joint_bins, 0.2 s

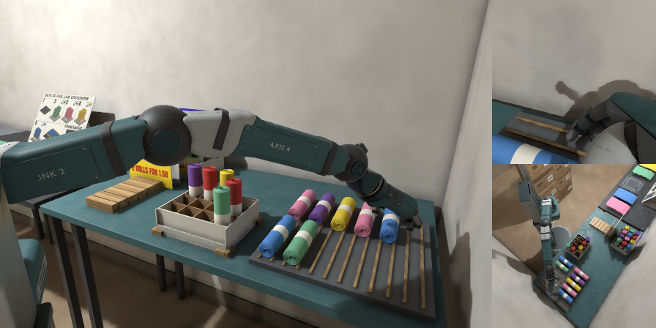R joints 99 69 40 25 60, -37 -838 69, 46 -44 -77, -79 -59 -13, 46, tips 15 16 124, 21 77 125, 4 78 126. Torso joints 558. Base. Camera -492 -233 432, 86 -41 -32, -43 -90 0

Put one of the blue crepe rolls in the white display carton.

128 128 130 126 128 122 128 128 128 128 128 128 128 128 128 128 128 128 128
